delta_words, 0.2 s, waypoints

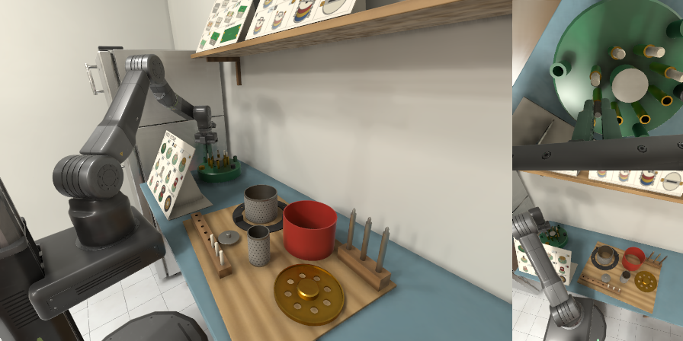R -274 400 1200, 0 100 1, 97 0 -25, 9. Base. Camera 520, -2 39 92, 100 4 0

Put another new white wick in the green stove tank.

R right 0 tipnear 1 open 15 B500500500
